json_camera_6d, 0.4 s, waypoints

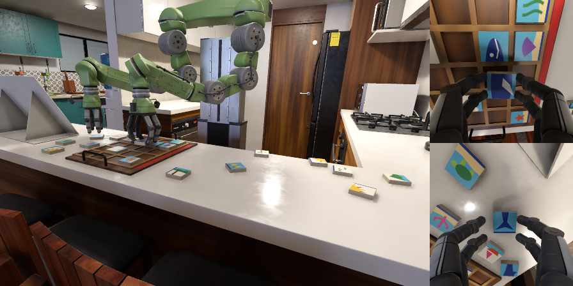R -530 -64 1029, -1 97 25, -31 -25 92, 54, tips 18 -35 147, 18 35 147, -18 34 146, -18 -35 146. L -257 -13 849, 2 98 19, 88 7 -47, 47, tips 19 32 146, 18 -32 146, -18 -32 146, -18 31 146. Base. Camera 1225, 2 -97 -26
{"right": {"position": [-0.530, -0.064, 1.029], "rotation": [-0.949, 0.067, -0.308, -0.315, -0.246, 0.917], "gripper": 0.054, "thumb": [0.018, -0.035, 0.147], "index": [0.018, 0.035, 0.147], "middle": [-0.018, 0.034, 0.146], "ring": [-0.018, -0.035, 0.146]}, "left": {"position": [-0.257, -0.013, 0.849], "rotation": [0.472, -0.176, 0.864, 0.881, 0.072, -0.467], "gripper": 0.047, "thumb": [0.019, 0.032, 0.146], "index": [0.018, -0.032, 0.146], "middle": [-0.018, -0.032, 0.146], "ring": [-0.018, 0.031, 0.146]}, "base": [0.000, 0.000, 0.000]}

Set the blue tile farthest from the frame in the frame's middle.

{"right": {"position": [-0.534, -0.064, 1.035], "rotation": [-0.951, 0.062, -0.302, -0.308, -0.253, 0.917], "gripper": 0.053, "thumb": [0.018, -0.034, 0.146], "index": [0.018, 0.035, 0.146], "middle": [-0.018, 0.034, 0.146], "ring": [-0.018, -0.034, 0.147]}, "left": {"position": [-0.267, -0.015, 0.853], "rotation": [0.434, -0.171, 0.885, 0.901, 0.063, -0.429], "gripper": 0.033, "thumb": [0.019, 0.024, 0.145], "index": [0.018, -0.019, 0.144], "middle": [-0.018, -0.019, 0.144], "ring": [-0.018, 0.018, 0.144]}, "base": [0.000, 0.000, 0.000]}
